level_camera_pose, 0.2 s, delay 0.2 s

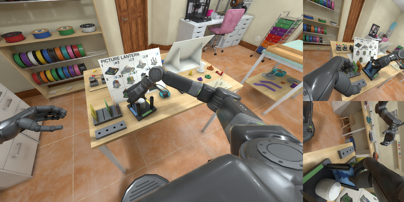R -104 483 437, -35 85 39, -70 4 -72, 0, tips 18 43 124, 25 56 126, 5 52 124, -10 43 56, -22 42 51. L -337 356 225, 79 57 25, 30 0 -95, 50, tips 15 -14 124, 21 -79 126, 4 -79 125, -12 -80 122, -28 -82 109. Base. Head -23 48. Camera 1467, 0 75 67, 100 0 0
R474621359465585539430504428000t500500500i500500500m500500500r500500500l500500500 L416589306579557525530500405050t500500500i500500500m500500500r500500500l500500500 B500500500 E500500

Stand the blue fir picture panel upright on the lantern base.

R474621360465585539431504428000m500499500 L416589306578557524530500405050l500499500
